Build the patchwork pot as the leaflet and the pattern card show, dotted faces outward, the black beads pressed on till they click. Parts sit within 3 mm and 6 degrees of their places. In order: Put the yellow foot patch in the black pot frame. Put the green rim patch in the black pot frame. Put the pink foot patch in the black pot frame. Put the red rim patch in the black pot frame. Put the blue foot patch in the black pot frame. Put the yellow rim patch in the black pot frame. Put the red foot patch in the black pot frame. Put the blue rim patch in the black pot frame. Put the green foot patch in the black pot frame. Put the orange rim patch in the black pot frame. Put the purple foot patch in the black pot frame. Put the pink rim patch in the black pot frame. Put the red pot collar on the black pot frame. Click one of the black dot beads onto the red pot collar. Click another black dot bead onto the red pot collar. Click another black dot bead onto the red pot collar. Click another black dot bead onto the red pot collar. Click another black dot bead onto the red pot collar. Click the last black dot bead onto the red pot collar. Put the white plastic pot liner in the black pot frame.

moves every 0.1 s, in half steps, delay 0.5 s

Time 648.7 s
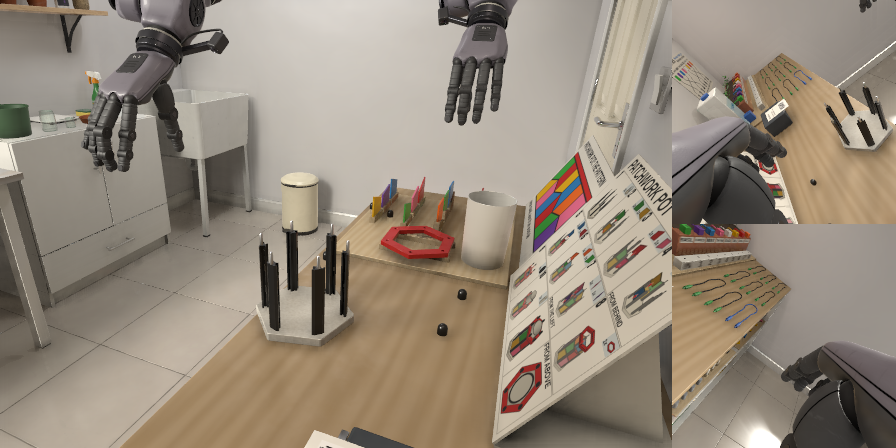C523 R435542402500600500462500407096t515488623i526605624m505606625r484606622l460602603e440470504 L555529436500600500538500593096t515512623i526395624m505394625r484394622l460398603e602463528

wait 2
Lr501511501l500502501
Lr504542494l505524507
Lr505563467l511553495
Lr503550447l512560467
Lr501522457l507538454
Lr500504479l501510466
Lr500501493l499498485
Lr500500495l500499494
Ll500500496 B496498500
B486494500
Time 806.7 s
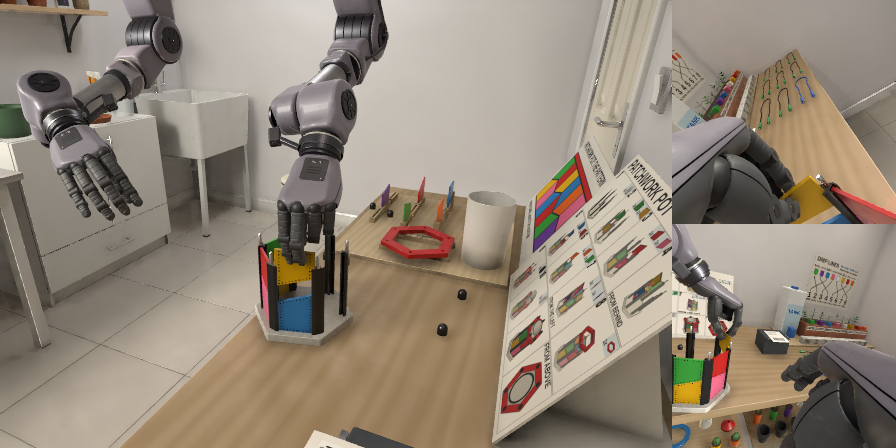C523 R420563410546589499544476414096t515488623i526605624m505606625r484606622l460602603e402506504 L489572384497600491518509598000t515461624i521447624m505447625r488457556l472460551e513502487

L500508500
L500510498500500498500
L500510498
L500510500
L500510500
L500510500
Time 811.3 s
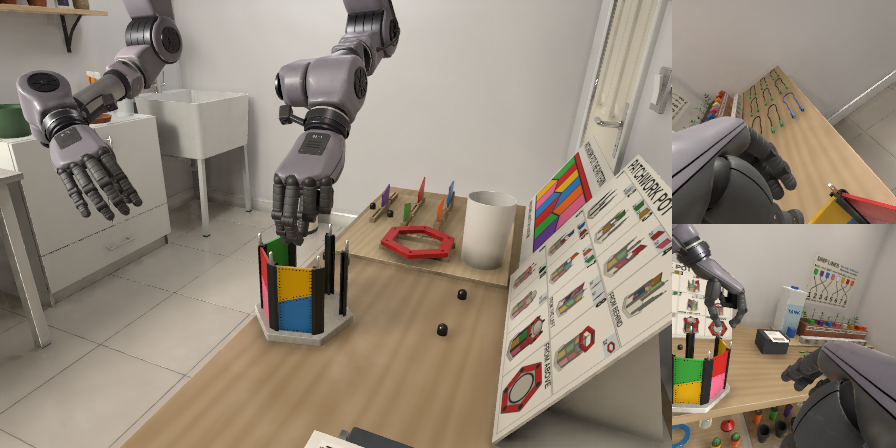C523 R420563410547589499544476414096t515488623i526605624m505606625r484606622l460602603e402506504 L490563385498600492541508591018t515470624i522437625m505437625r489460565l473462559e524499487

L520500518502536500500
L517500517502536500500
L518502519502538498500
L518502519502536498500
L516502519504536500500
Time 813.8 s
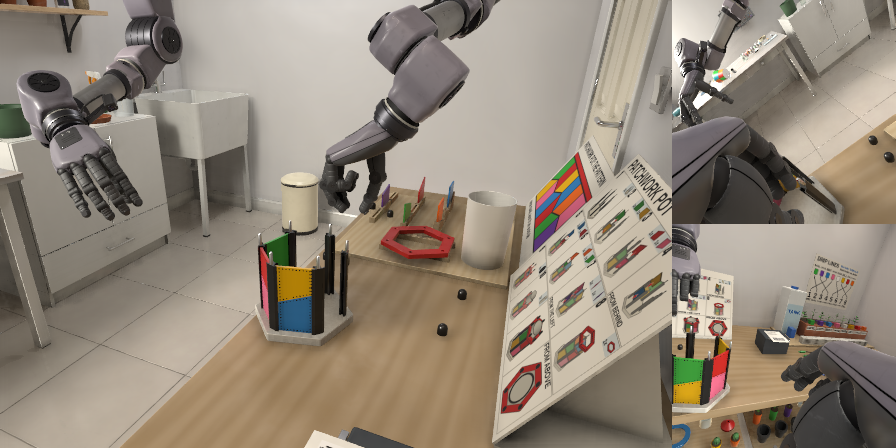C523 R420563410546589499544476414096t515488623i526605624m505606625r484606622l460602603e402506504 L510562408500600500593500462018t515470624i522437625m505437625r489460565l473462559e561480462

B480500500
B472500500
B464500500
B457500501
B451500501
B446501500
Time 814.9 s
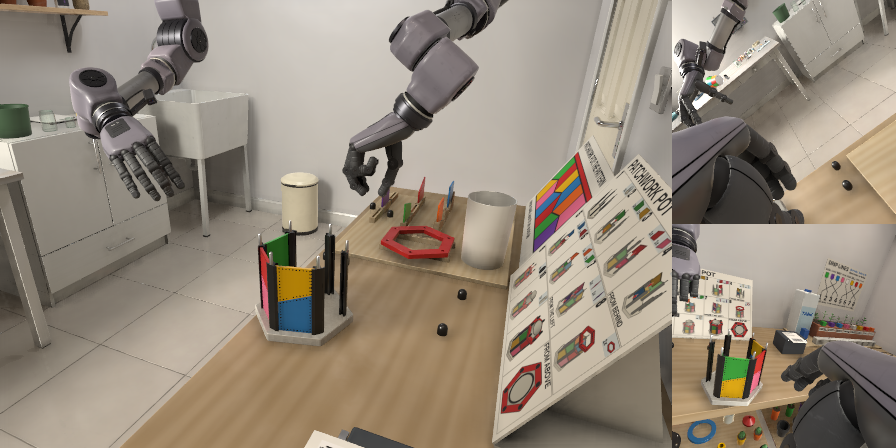C523 R431563436546589499544476414096t515488623i526605624m505606625r484606622l460602603e413506530 L521562434500600500593500463018t515470624i522437625m505437625r489460565l473462559e572480489

B430501500
B431501501
B432500501
B434500500
B437500500
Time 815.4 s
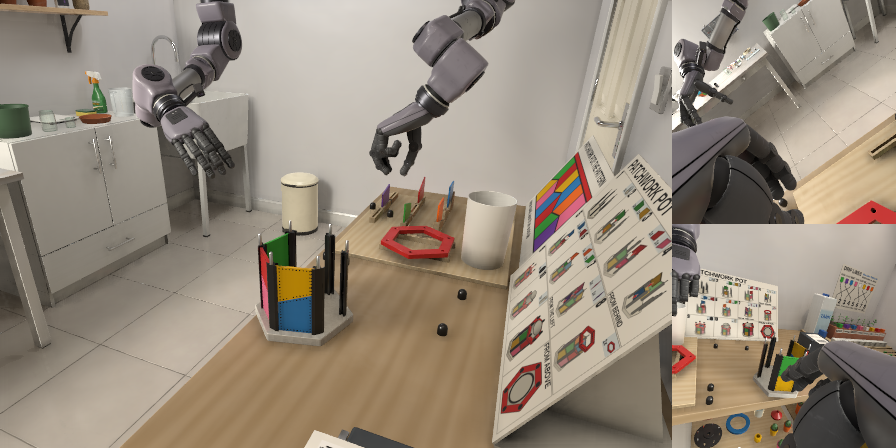C523 R444563467547589499544476414096t515488623i526605624m505606625r484606622l460602603e424506557 L534562465500600500593500463018t515470624i522437625m505437625r489460565l473462559e583480516

B443500500
B448500500
B454501501
B461501501
B468500500
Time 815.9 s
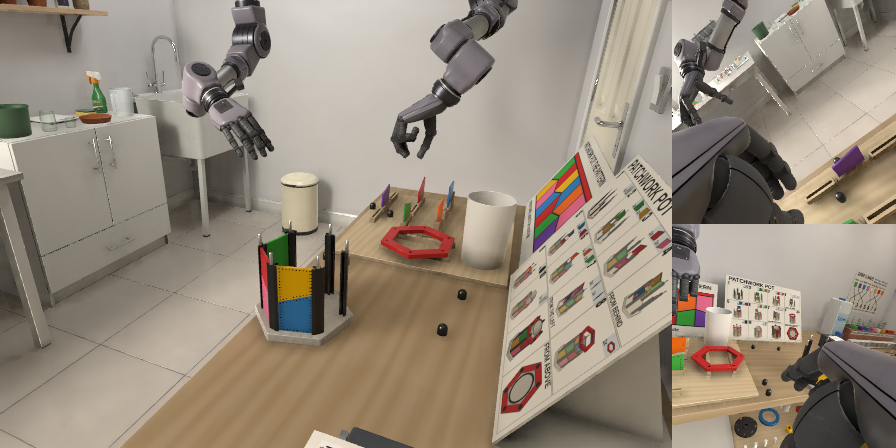C523 R460563505547589499544476414096t515488623i526605624m505606625r484606622l460602603e441506598 L550562503500600500593500463018t515470624i522437625m505437625r489460565l473462559e600480557

B475500500
B482500500
B491500500
hold
hold
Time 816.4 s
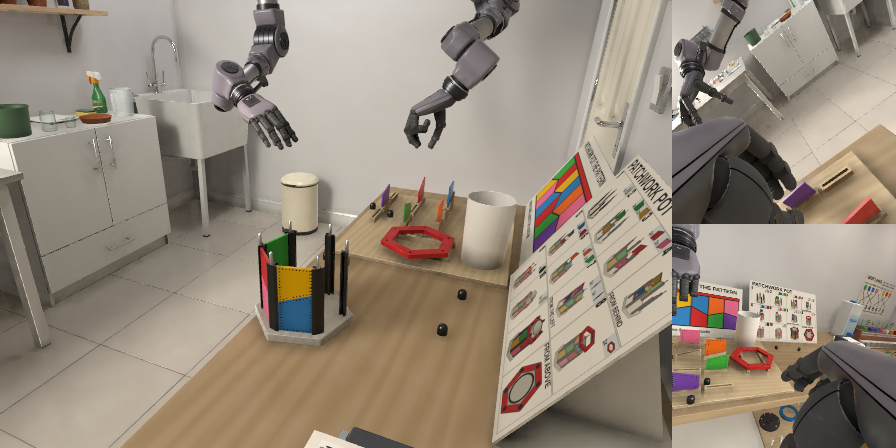C523 R468563525547589499545476414096t515488623i526605624m505606625r484606622l460602603e449506617 L558562523500600500593500463018t515470624i522437625m505437625r489460565l473462559e608480577

hold
hold
hold
hold
L500508500
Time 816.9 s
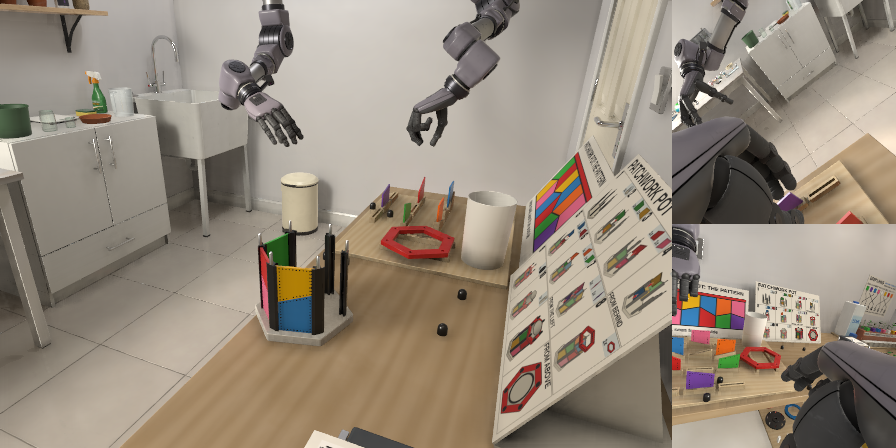C523 R470563531546589499545476414096t515488623i526605624m505606625r484606622l460602603e452506625 L560562529500600500593500463018t515470624i522437625m505437625r489460565l473462559e611480584

L498516500
L496522502
L498528502
L500534500
L498536500
L498538502500502498500
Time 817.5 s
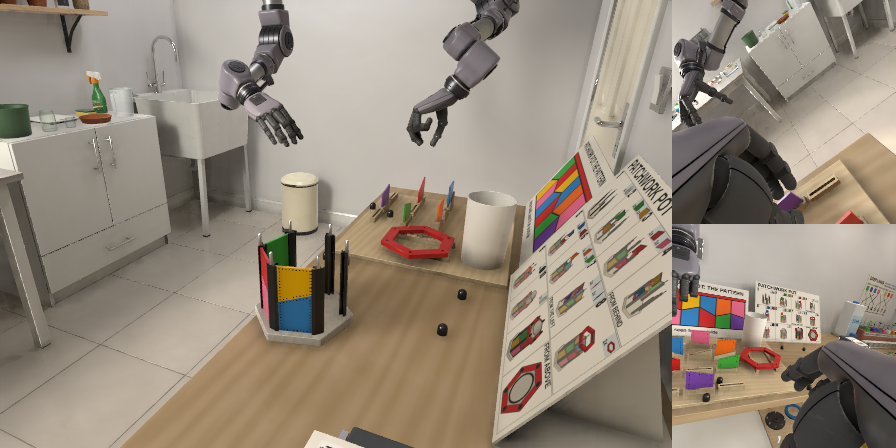C523 R471563531547589499545476414096t515488623i526605624m505606625r484606622l460602603e452506624 L560563529500600500593500463018t515470624i522437625m505437625r489460565l473462559e610481584

L500538500
L500538500
L500540500
L498540502
L496540502
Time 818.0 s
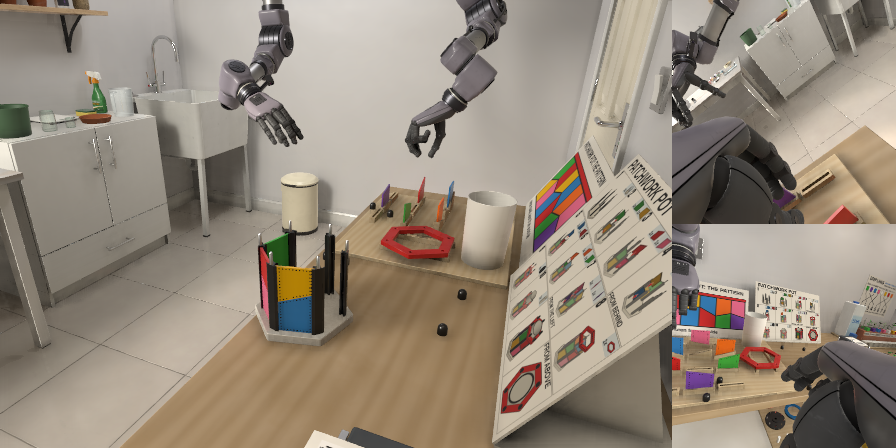C523 R471563531546589499545476414096t515488623i526605624m505606625r484606622l460602603e452506624 L560571530500600500593500463018t515470624i522437625m505437625r489460565l473462559e603487586

L498540500
L500540500
L500536500
L500532500
L500524500
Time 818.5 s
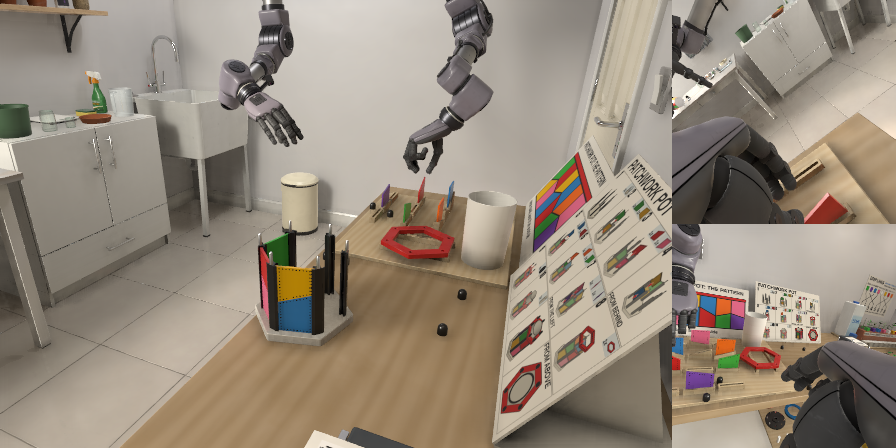C523 R471563531546589499545476414096t515488623i526605624m505606625r484606622l460602603e452506624 L560582530500600500593500462018t515470624i522437625m505437625r489460565l473462559e594493585

L500516500
L500508500
hold
hold
hold
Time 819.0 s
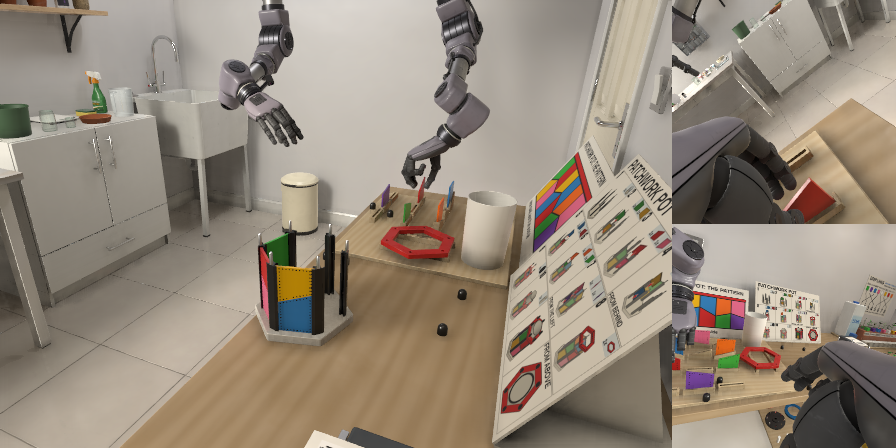C523 R471563531546589499545476414096t515488623i526605624m505606625r484606622l460602603e452506624 L559592530500600500593500462018t515470624i522437625m505437625r489460565l473462559e587498582

hold
L500500498
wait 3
Lt500499500i500502500m500501500
Lt500496500i500505500m500504500
hold
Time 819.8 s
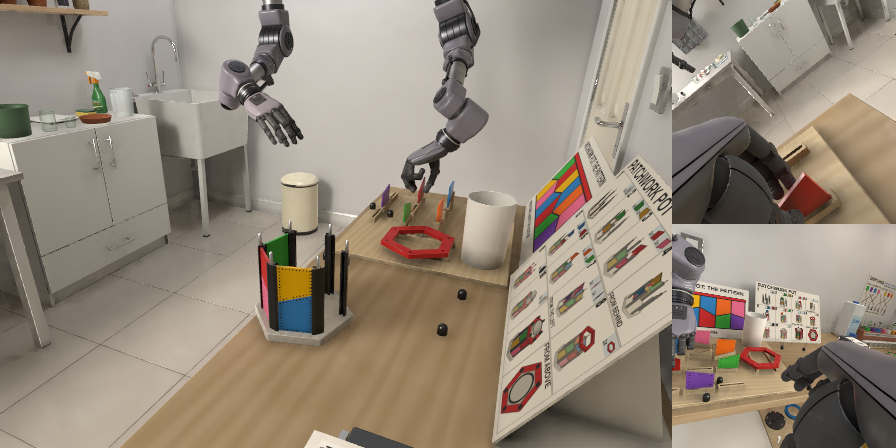C523 R471563531546589499545476414096t515488623i526605624m505606625r484606622l460602603e452506624 L559594530500600500593500462018t515470624i522437625m505437625r489460565l473462559e585498582

Lt500496500i499505500m500504500
Lt500496500i499505500m500504500
Lt500496500i499505500m500504500
Lt500496500i499506499m500504500
Lt500496500m500504500
Lt500501500i500501499m500504500
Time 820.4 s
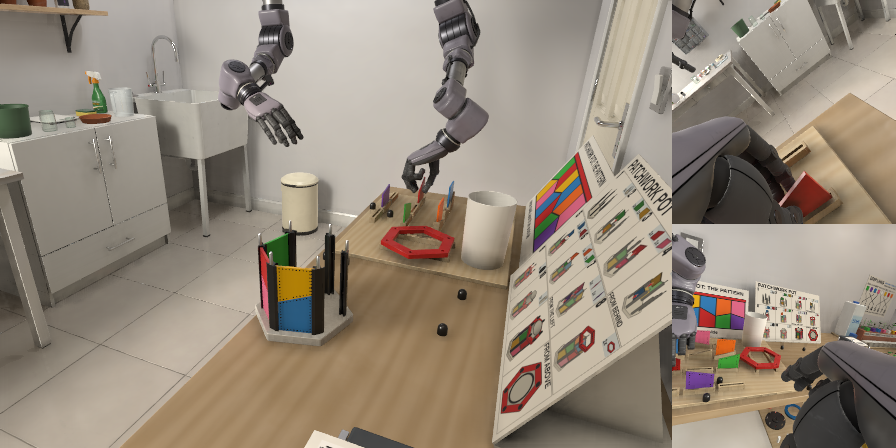C523 R471563531546589499545476414096t515488623i526605624m505606625r484606622l460602603e452506624 L559594530500600500593500462009t515466624i521442625m505441625r489460565l473462559e585498581

Lt501495498i500503499m500501499
Lt501488496i500506498m500503498r500500498l500500498
Lt502482493i499508497m500505496r500500497
Lt502483494i499509497l500500498
Lm500506497r500500497l500500498
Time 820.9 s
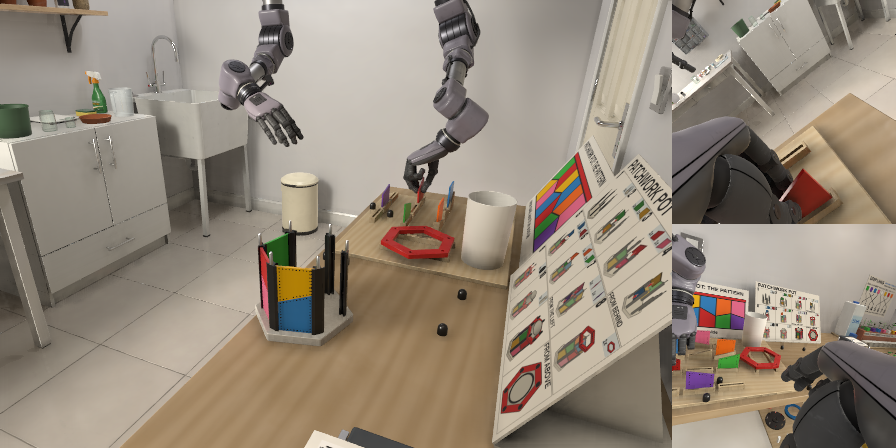C523 R471563531546589499545476414096t515488623i526605624m505606625r484606622l460602603e452506624 L559594530500600500593500462002t515463625i521447625m505446625r489460565l473462559e585498582

Li499510496r500500497l500500498
Ll500500498
L500492500r500499497l500500498
L500484500
L500474500r500499497l500499498
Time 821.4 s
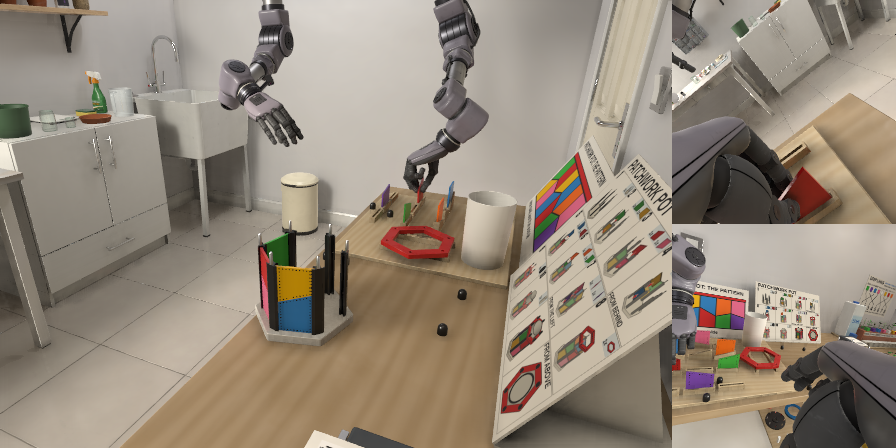C523 R471563531546589499545476414096t515488623i526605624m505606625r484606622l460602603e452506624 L559594530500600500593500462000t515461624i521447626m505447624r489460563l473462557e585498582

L500468500
L500462500
L498456500r500499499l500499498
L500456502
L500460502
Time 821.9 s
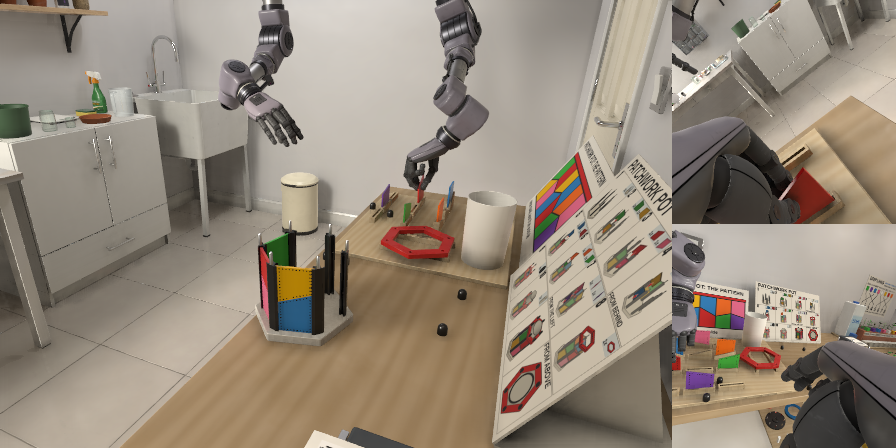C523 R471563531547589499545476414096t515488623i526605624m505606625r484606622l460602603e452506624 L559592530500600500593500462000t515461624i521448625m505447624r488459558l473462554e586498582

L500460500
L500466498
L502478498
L502490500
L500492500500492500500
